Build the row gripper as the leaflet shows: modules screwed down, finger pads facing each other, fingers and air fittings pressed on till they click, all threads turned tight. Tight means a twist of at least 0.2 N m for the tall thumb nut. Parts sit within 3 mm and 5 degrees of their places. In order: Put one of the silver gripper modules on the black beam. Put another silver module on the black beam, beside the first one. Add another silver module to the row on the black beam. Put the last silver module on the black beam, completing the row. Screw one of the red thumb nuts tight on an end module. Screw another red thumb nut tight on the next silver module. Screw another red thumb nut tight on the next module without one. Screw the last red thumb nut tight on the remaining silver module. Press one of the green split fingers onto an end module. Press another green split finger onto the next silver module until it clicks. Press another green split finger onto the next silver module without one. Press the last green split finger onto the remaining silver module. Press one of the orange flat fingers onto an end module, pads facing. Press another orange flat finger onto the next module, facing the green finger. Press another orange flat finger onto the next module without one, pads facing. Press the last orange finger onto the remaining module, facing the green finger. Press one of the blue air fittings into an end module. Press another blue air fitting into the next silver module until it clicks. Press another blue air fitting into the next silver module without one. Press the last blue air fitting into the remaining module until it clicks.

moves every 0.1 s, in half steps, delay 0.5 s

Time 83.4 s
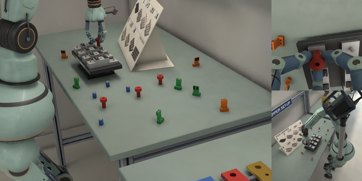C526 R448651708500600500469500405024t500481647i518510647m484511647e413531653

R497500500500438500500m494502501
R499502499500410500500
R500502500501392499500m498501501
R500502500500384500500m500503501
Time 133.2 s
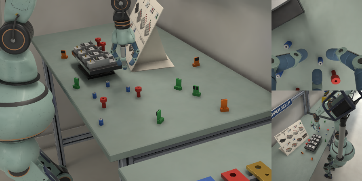C526 R483655631499600501586501449036t500474647i523513647m478513647e424530629

R508510479
hold
hold
hold
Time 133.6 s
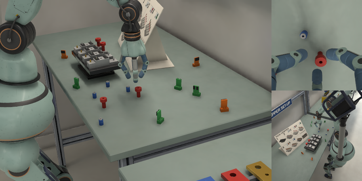C526 R492660613500600501591501460036t500474647i523513647m478513647e433535623

R500518500
R500534500t500506500i495497500m505496500
R500536500t500503500i498499500m501498500
R500528500t500506498i492496497m507495497
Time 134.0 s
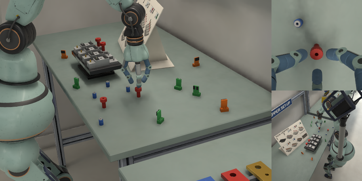C526 R493661610500600501592500461036t500474647i523513647m478513647e434536622

R500516500t500505500i496498500m505497500
R500506500m504498500
Rt500499501i501501501m499501501
Rt500503497i494496496m506497496
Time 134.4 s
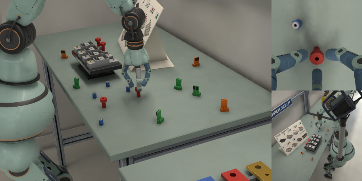C526 R493667610500600500592500461029t500478647i520511647m481511647e438539621

Rt500509495i487492493m512493493
Rt500512494i484491491m516491491
Rm514492492
hold
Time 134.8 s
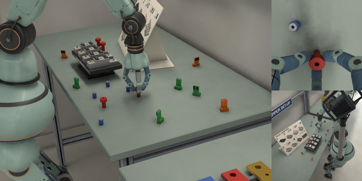C526 R493669610500600500592500461023t500481647i518510647m483510647e439540621

hold
R497484503499494501500
R495470507499488501500
R492472518500472500500
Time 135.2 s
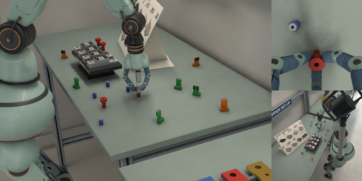C526 R493669610500600500592500461020t500482645i516509645m485509645e439540621

R489480526500456500500
R485482535500442500500
R482484540500434500500
R479482543500430500500
